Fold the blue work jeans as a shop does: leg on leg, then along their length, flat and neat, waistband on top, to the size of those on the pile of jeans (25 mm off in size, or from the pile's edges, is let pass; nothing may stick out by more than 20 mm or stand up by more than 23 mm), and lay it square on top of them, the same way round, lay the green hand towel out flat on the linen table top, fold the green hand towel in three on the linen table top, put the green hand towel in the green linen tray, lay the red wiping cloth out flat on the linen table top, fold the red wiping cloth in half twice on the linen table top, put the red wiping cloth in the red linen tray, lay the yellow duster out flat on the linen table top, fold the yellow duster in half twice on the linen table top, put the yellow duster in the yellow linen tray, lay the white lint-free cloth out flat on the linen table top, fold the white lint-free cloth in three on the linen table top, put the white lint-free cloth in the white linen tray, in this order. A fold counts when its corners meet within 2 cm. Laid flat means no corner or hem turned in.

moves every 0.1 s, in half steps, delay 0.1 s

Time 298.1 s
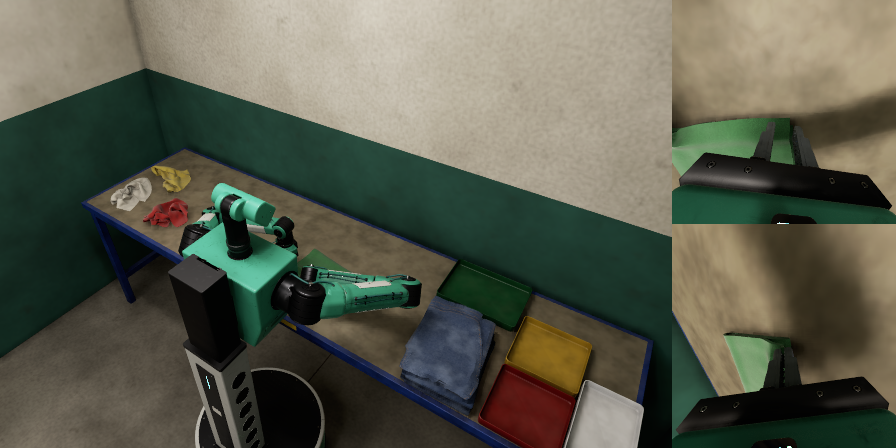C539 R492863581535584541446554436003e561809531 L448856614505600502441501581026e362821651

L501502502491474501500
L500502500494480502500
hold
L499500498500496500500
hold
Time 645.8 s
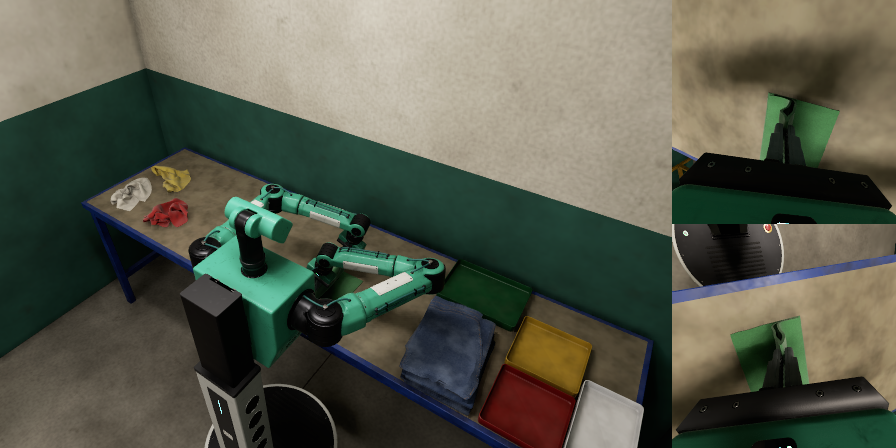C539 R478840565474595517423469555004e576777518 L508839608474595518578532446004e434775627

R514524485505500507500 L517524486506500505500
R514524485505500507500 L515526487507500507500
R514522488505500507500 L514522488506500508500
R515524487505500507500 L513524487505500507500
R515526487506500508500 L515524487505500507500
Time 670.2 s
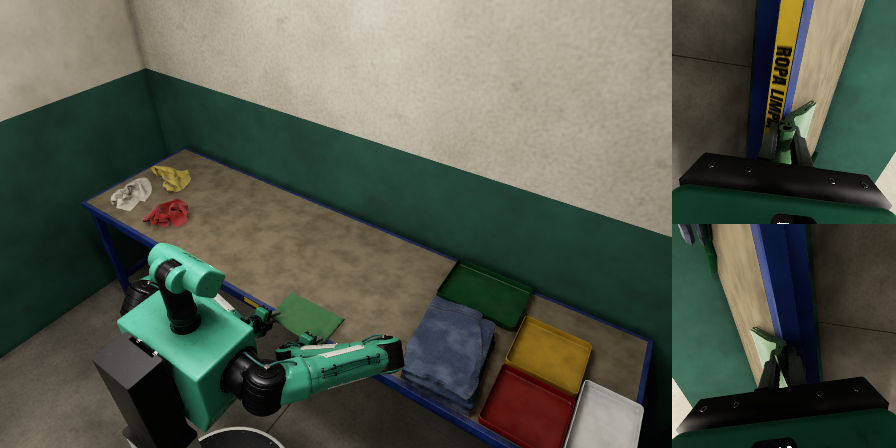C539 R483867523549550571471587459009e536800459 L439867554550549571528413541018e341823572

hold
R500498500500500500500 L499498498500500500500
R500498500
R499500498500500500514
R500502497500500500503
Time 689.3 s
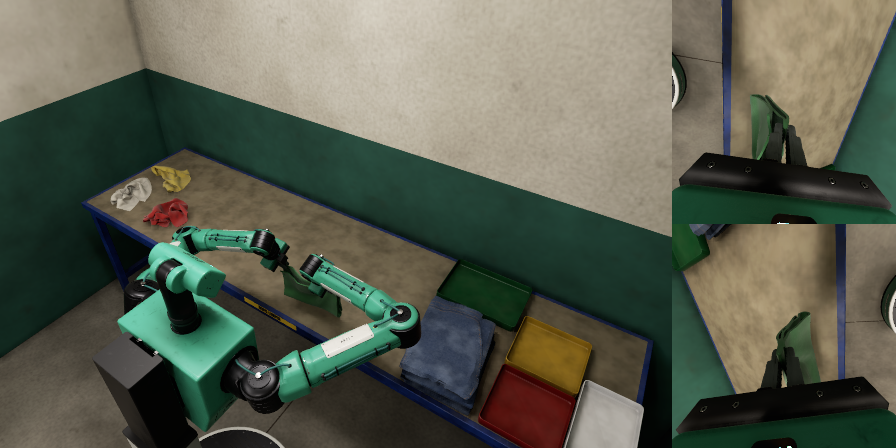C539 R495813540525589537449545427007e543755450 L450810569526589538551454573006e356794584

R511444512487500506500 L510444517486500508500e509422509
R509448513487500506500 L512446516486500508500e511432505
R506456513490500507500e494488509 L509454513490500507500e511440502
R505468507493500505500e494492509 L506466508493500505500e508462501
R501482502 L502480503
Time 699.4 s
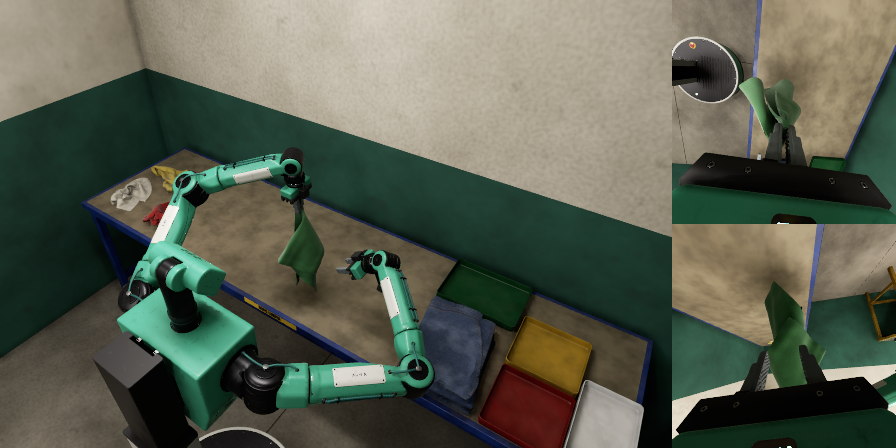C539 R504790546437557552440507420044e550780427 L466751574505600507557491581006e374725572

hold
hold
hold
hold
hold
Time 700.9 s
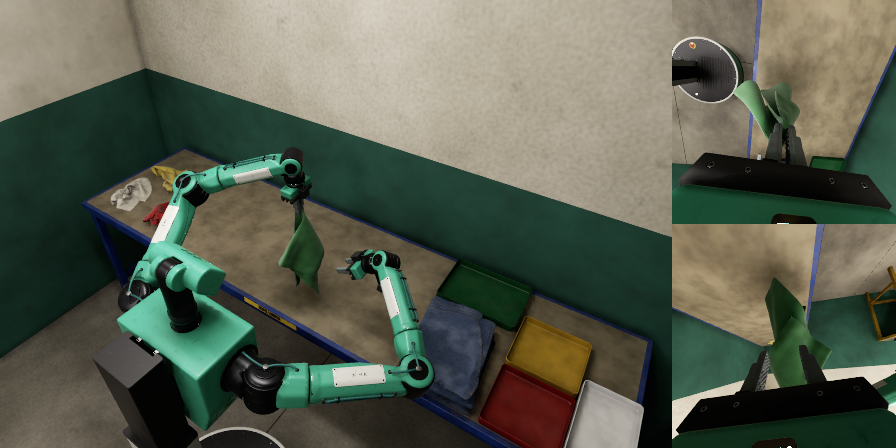C539 R504790546437557552440507420044e550780427 L466751574505600507557491581006e374725572

hold
hold
hold
hold
hold
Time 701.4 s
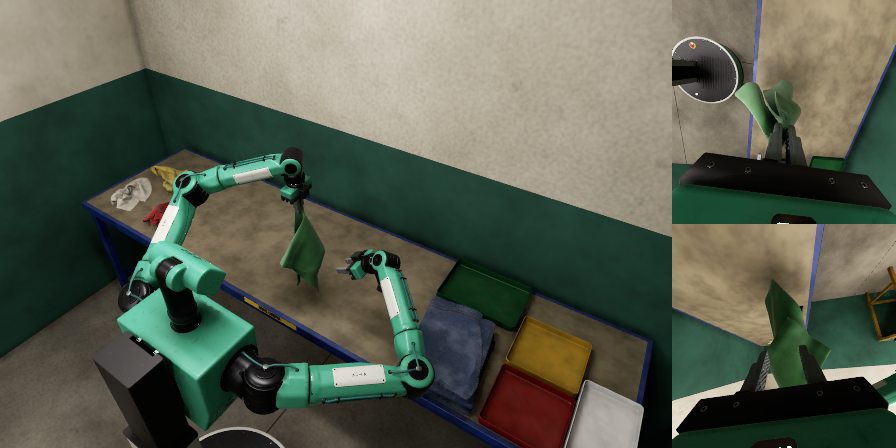C539 R504790546437557552440507420044e550780427 L466751574505600507557491581006e374725572

hold
hold
hold
hold
hold
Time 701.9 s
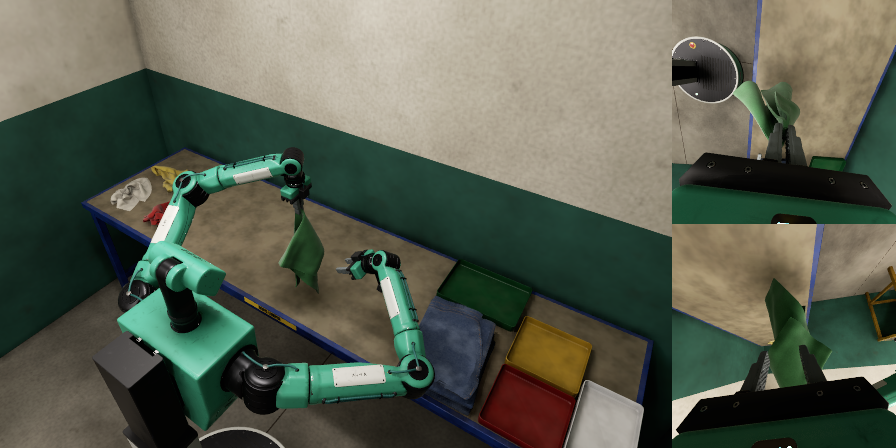C539 R504790546437557552440507420044e550780427 L466751574505600507557491581006e374725572

hold
hold
hold
hold
hold
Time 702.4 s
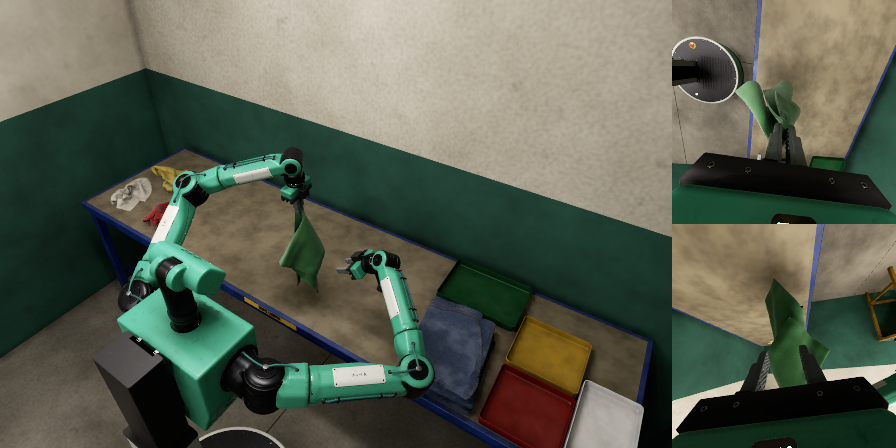C539 R504790546437557552440507420044e550780427 L466751574505600507557491581006e374725572

hold
hold
hold
hold
hold
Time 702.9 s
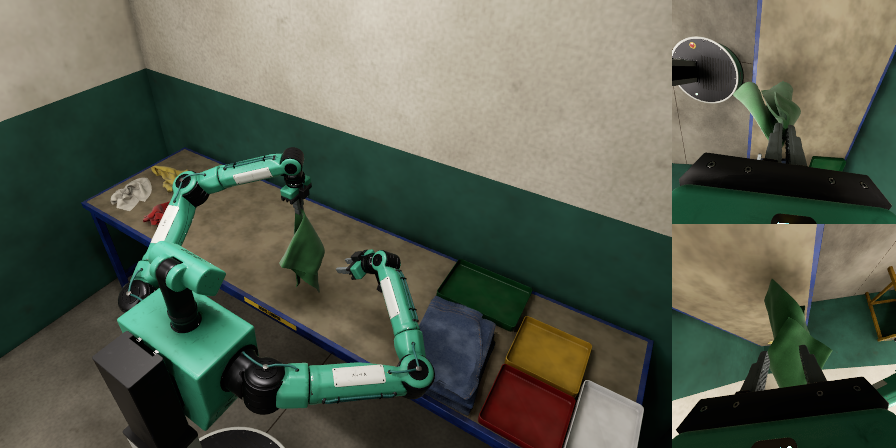C539 R504790546437557552440507420044e550780427 L466751574505600507557491581006e374725572

hold
hold
hold
hold
hold
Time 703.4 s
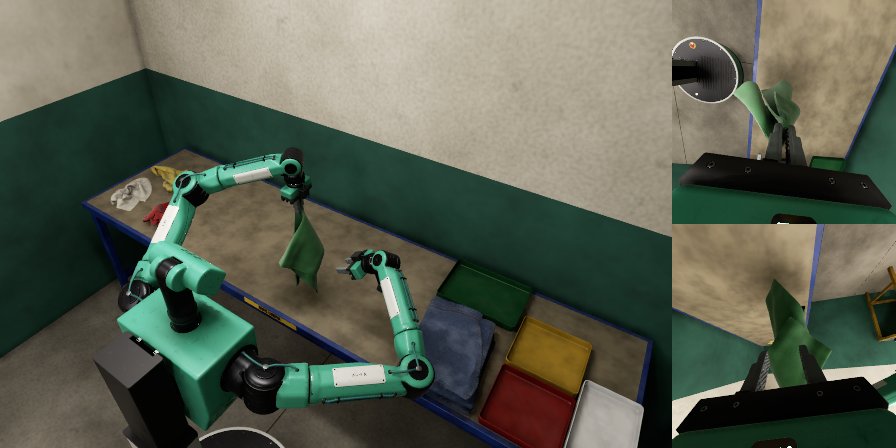C539 R504790546437557552440507420044e550780427 L466751574505600507557491581006e374725572

hold
hold
hold
hold
hold
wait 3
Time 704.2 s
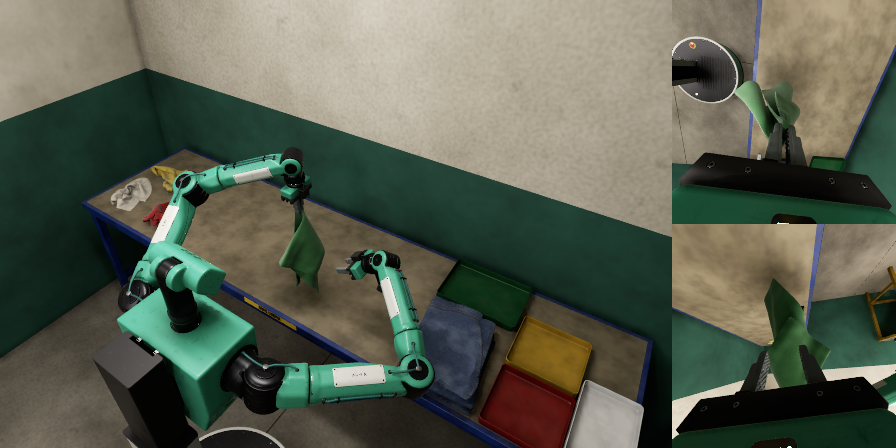C539 R504790546437557552440507420044e550780427 L466751574505600507557491581006e374725572

hold
hold
hold
hold
hold
R483494490500508500505
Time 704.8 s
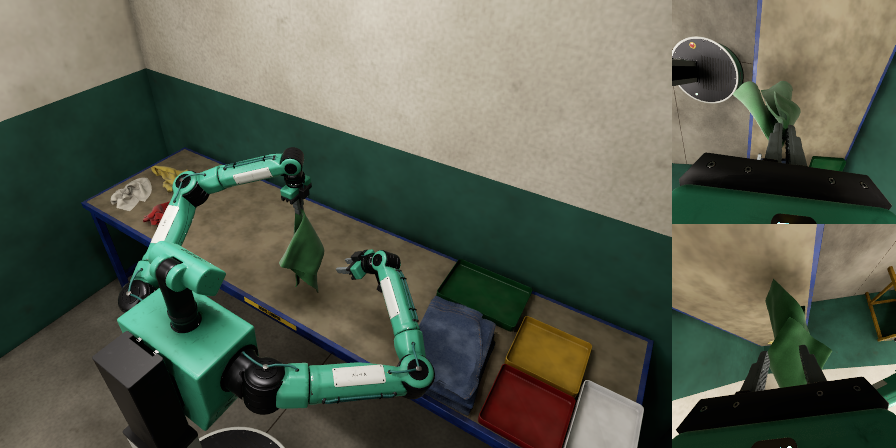C539 R504790546437557552440507420044e550780427 L466751574505600507557491581006e374725572

R467492482500518500504
R457488474500526500500
R449486470499532498503
R445488468499534498500
R444488469500534500500
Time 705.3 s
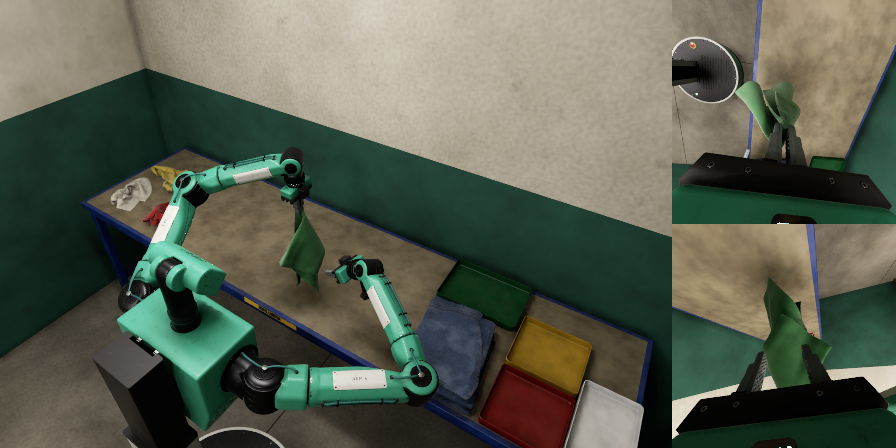C539 R494788541450558564424507435051e551776420 L466751574505600507557491581006e374725572

R445488468500534500500
R444488466500534500505
R443488472500534500500
R444490481500534500500e499480537
R449492487500534503500
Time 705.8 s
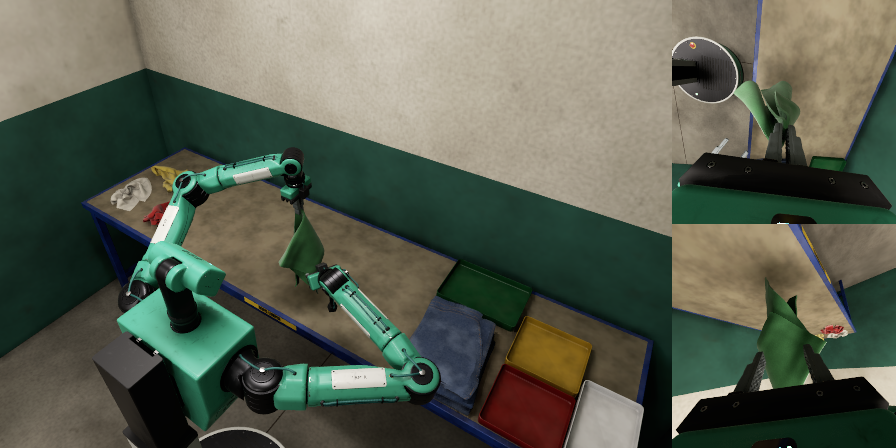C539 R481786533470558576409507459056e551770417 L466751574505600507557491581006e374725572

R454490494500534507503
R458490500501534509500
R459492505502534506500
R457492509502534506500
R455492510503534508503
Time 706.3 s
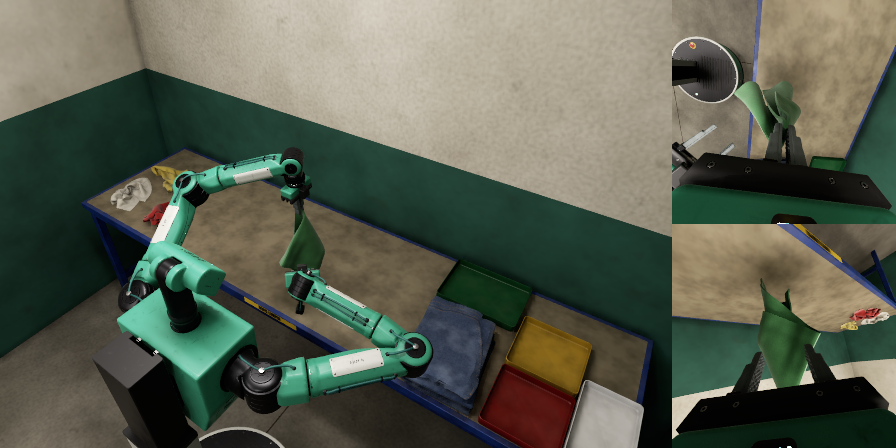C539 R468784532495556583400502493059e549767435 L466751574505600508557491581006e374725572

R457492509503534508500e463484603
R457492509500534507500e454476604
R457492509500534507500
R459492507502534506500
R459492507503534508500
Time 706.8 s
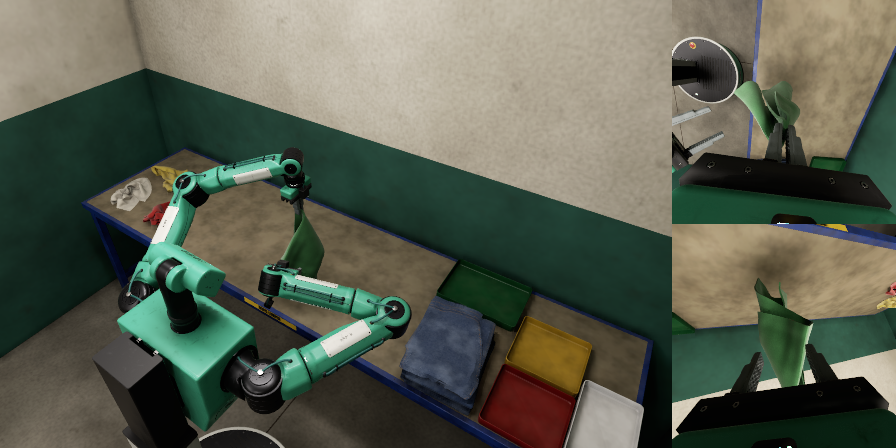C539 R457782535518555582403494525062e537762463 L466751574505600507557491581006e374726572

R459494507503534508504e435466581
R464496508502534506500e436448568
R470498514502532506500e439446553
R480514531501520504500e458450530
R490526549e475452510
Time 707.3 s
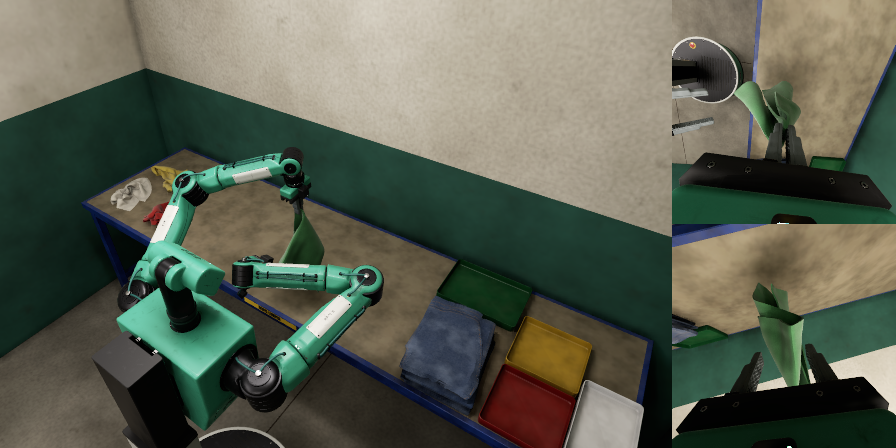C539 R448782539538555574416488552063e520752484 L465751574505600507557491581006e374725572

R501524546e487460499
R503520532e496484498
R502510516e500500497
hold
R500498497500500500500 L499498496
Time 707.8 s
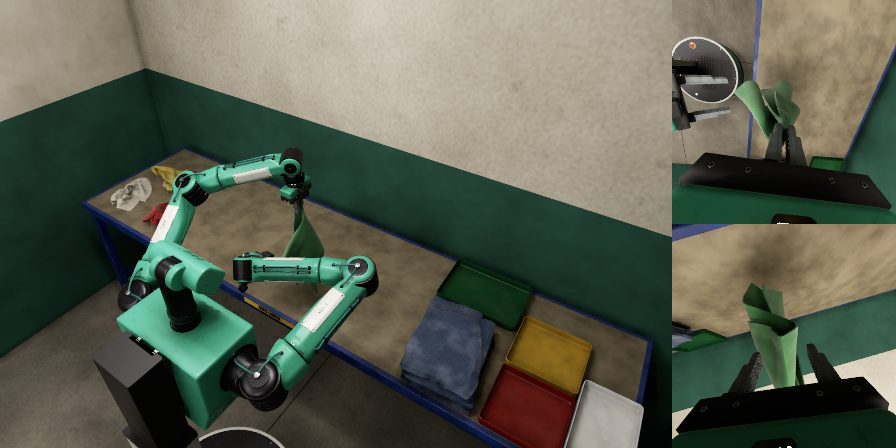C539 R448787548539555574416488553066e515744486 L465752575505600507557491581006e374725572

hold
hold
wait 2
R501498494
hold
hold
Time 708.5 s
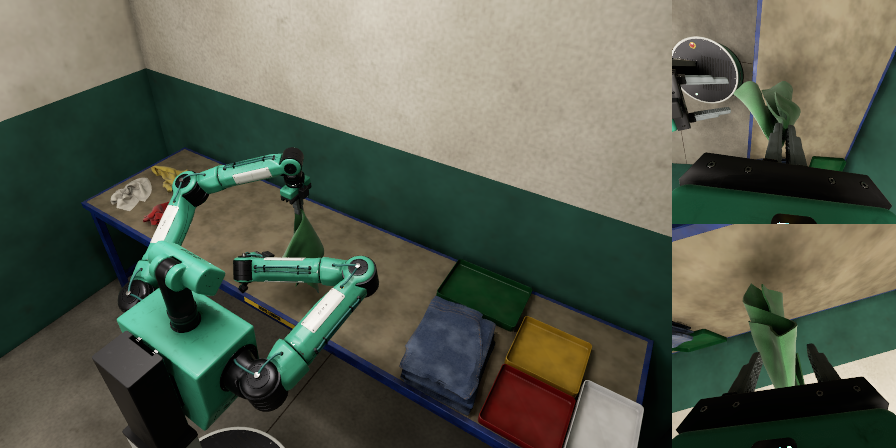C539 R448787548539555574416488553066e515744486 L465752574505600507557491581006e374725572

hold
hold
hold
R505506507500500500503
R509512516500500500497
R512514521
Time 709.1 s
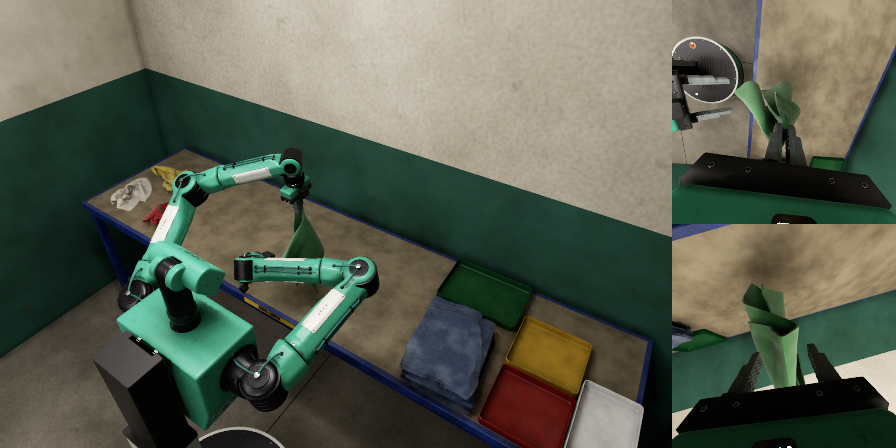C539 R449788549539555574416488553066e516744486 L465751574505600507557491581006e374725572

R511512519
R511512519
R510510517
R507506510
R503502500500500500503
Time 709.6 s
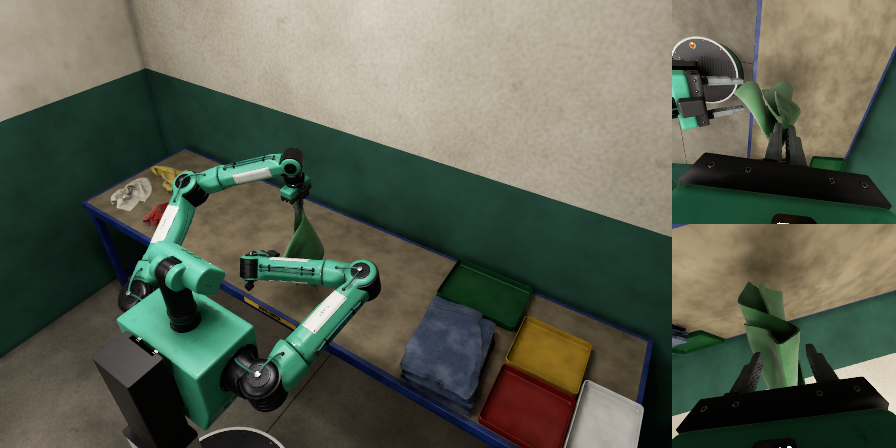C539 R452792555539555574416488553063e517747486 L465752574505600507557491581006e374725572

hold
R498498497500500500488
hold
hold
hold
R499498498500500500492
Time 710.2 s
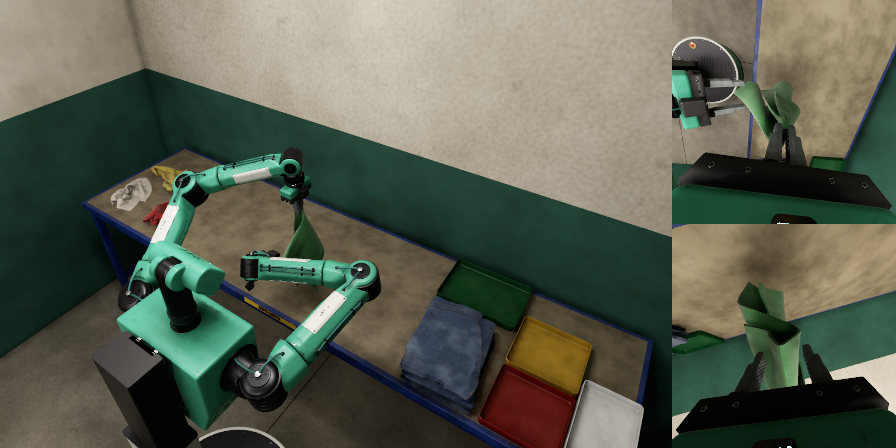C539 R452792555539556573416488553054e517748486 L465752574505600507557491581006e374725572

hold
hold
R500498497503500500493
hold
R500498497500500500500
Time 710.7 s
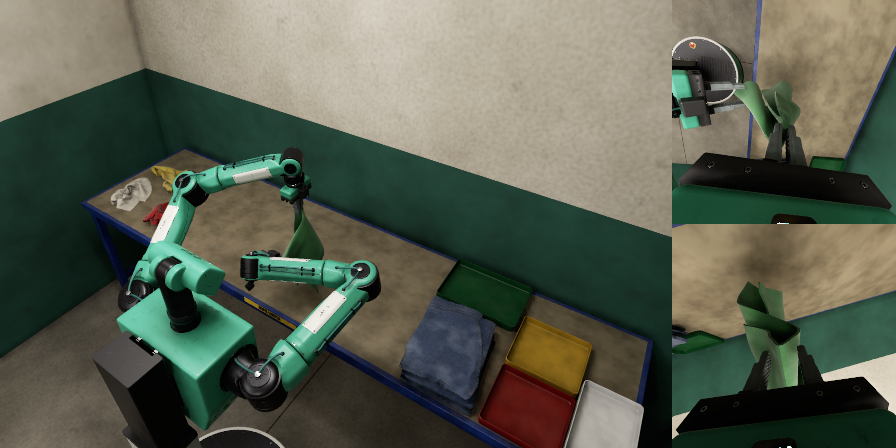C539 R452792555539555574416488553039e517748486 L465752574505600507557491581006e374725572

R499498498
R499498498500500500492
hold
hold
hold
R499498498500500500492
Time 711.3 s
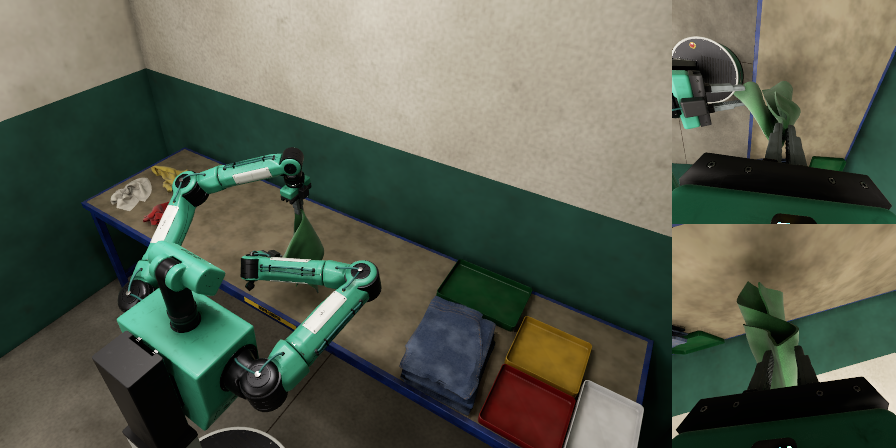C539 R452792555539555574416488553031e517748486 L465752574505600507557491581006e374725572

hold
hold
hold
R500498497500500500492
hold
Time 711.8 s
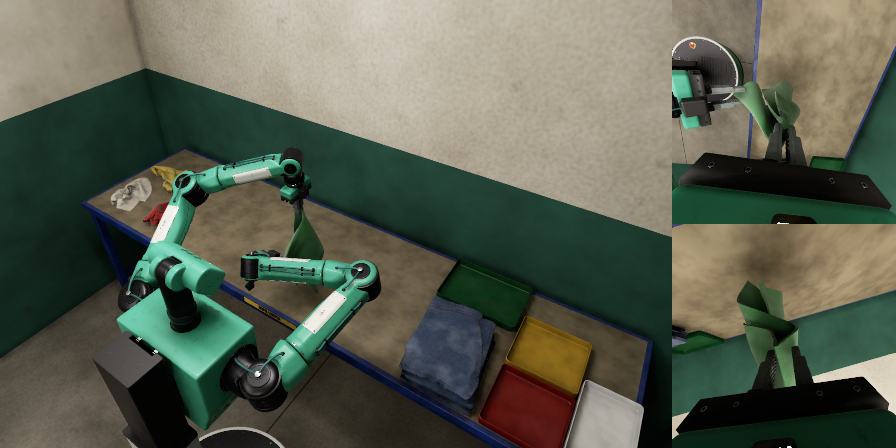C539 R452792555539555574416488553023e517748486 L465752574505600507557491581006e374725572

hold
hold
R499500498500500500494
hold
R499498498500500500497
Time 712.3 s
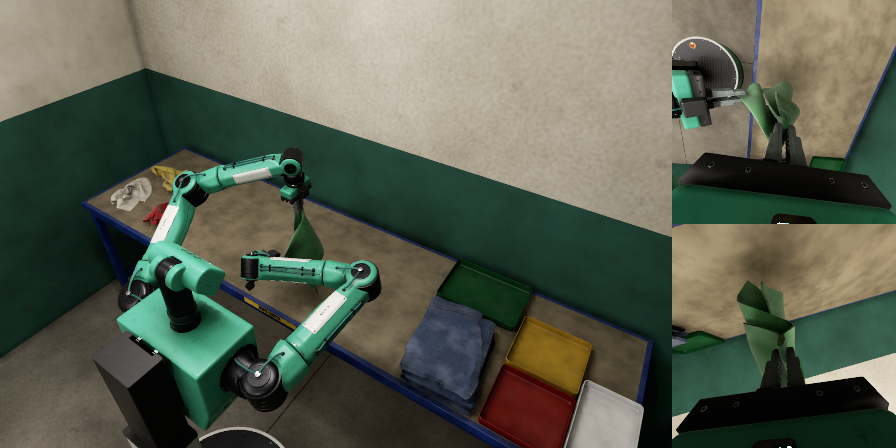C539 R452792555539555574416488553009e517748486 L465752574505600507557491581006e374725572

hold
hold
hold
hold
R500500497500500500490
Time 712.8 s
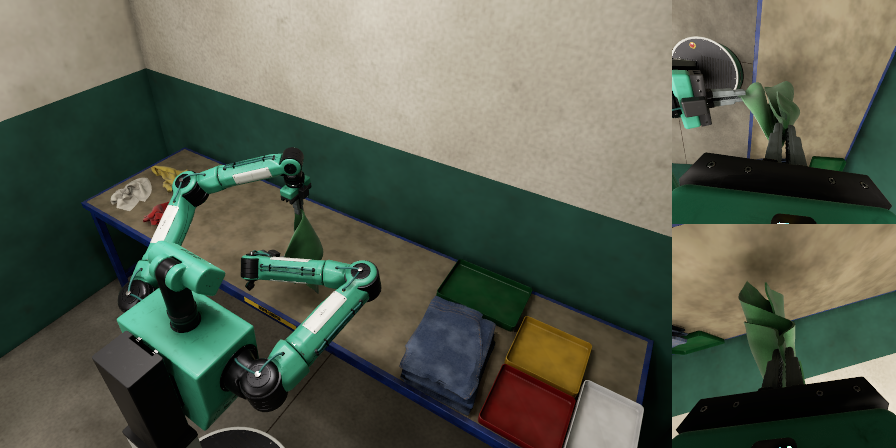C539 R452792555539556574416488553006e517748486 L465752574505600507557491581006e374725572

hold
hold
hold
hold
hold
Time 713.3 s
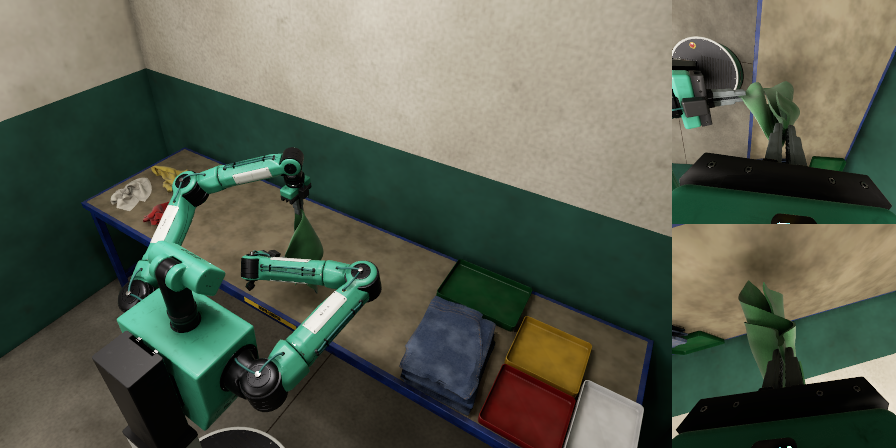C539 R452792555539556574416488553005e517748486 L465752574505600507557491581006e374725572

hold
hold
hold
R507496495498494497500 L498498497
R516492491494486495500e526488471 L496498498
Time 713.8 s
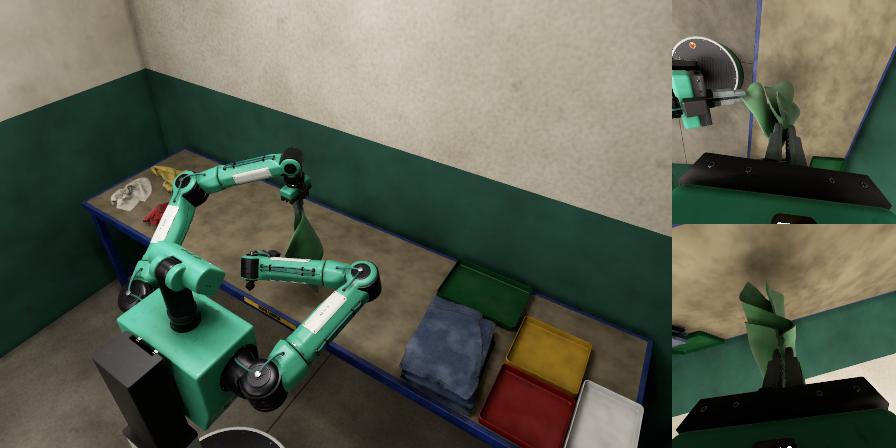C539 R452792555539556574416488553005e517748486 L465752574505600507557491581006e374725572

R523490488491478494500e539484455 L496498498502500499500
R528488485488474494500 L496498498
R531488485487472492500 L494498499
R531490485487472492500 L494496499502500499500
R528490485487472492500 L493498500
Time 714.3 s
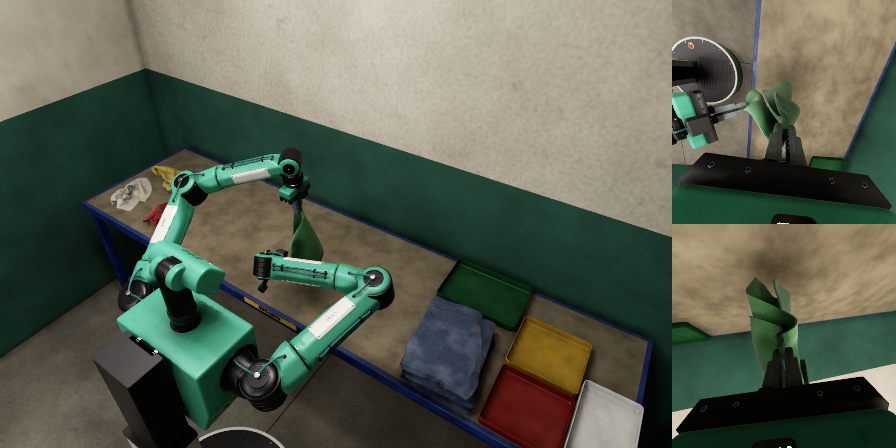C539 R459790553528560575407497537005e527745474 L464752575506600508557490581006e373725573

R528488485487472492500 L492498499502500499500
R531488485487472492500 L492498499502500499500
R531490485485472493500 L494496499502500499500
R530490486485472493500e525492445 L494498499502500499500
R530488486487472492500e520490449 L494498499502500499500
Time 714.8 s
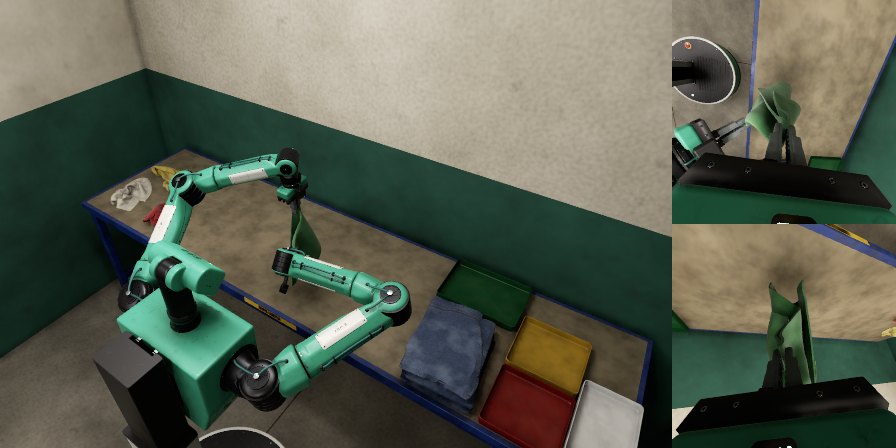C539 R466788550514567573401506514005e537743458 L463752575507599510557488581006e371725573

R527486486487472492500 L493498500502500499500
R528486487487472492500 L492498499502500499500
R529484489486474490500 L492498499502500499500
R529482489485476486500 L493498500502500499500
R527478490483478483500 L493498500502500499500
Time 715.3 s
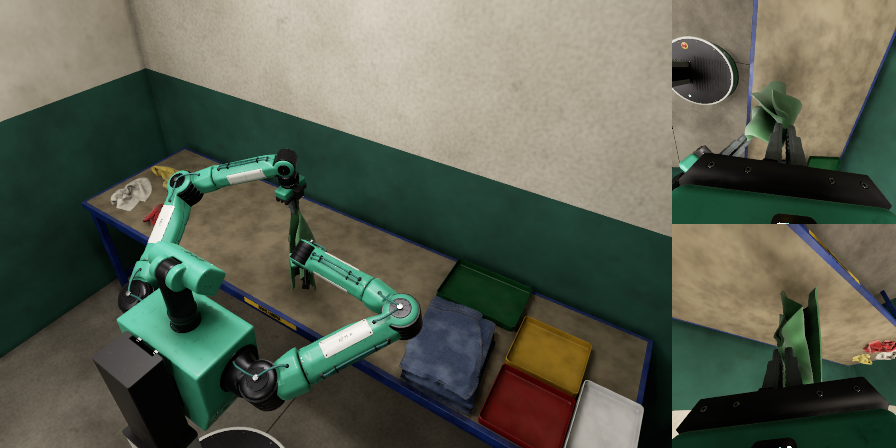C539 R475784546501576565402514484005e541741446 L462752575508599511557486581006e369726574

R529476492482480481500 L490498500502500499500
R530474494483482480500 L490498500502500499500
R531472495483482480500 L490498500502500499500
R529470496483482480500e488474504 L492498499503500498500
R527470496483482480500e487474506 L493498500
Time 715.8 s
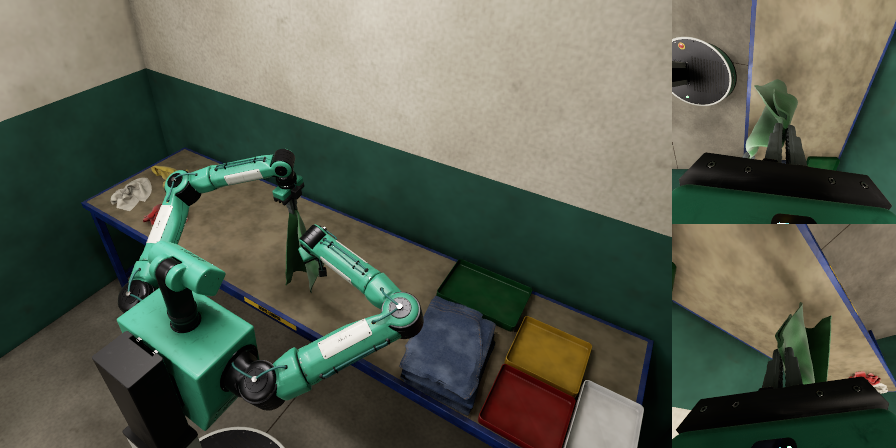C539 R484778545503585552410526464005e540736444 L460752576509599513557485581006e367726574

R527468496483480480500e487476509 L491498501
R525468497483480480500 L490498500502500499500
R526462499481480484500 L490500500
R524456500479480488500 L490498500503500498500
R524450503479478491500 L490500500
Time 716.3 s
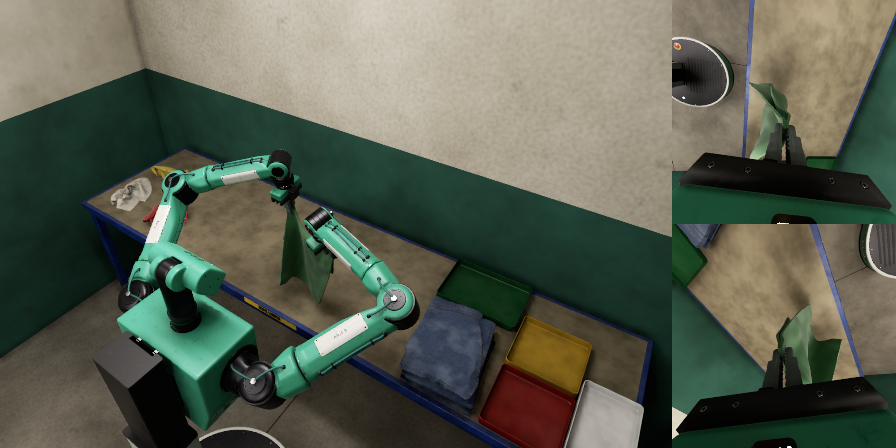C539 R492770544510592539424532444005e537729446 L458752576510598515557482581006e364726575

R522448504478478493500 L489500498
R520448503478478493500 L490500500502500499500
R520448503480478492500 L490498500503500498500
R514458502483482493500e476478525 L492498499
R508470501488488494500 L493498497
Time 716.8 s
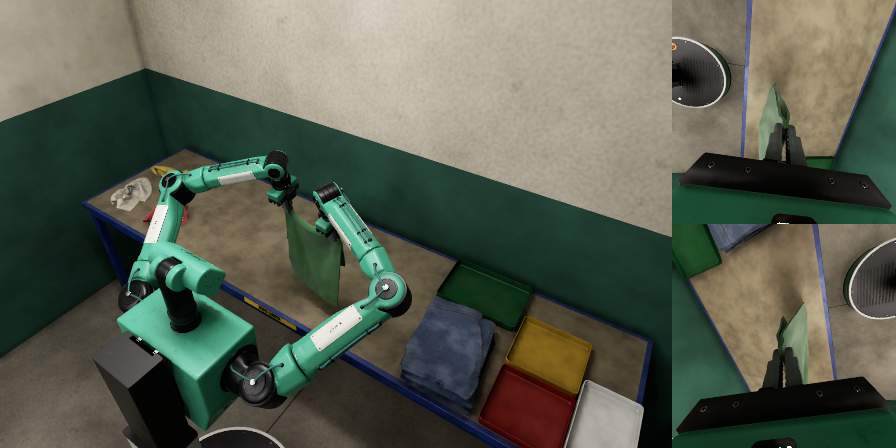C539 R498756546510597522439523424005e532724452 L456752577511598517556480580006e361726576

R504482499495494496500
hold
hold
hold
hold
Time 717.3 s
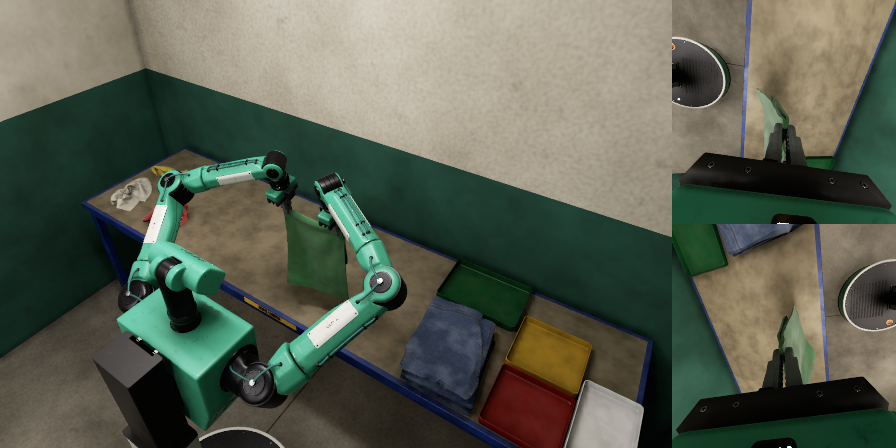C539 R500752546512598517444521420005e529721454 L455752577512598517556479580006e361726576

hold
hold
hold
hold
hold
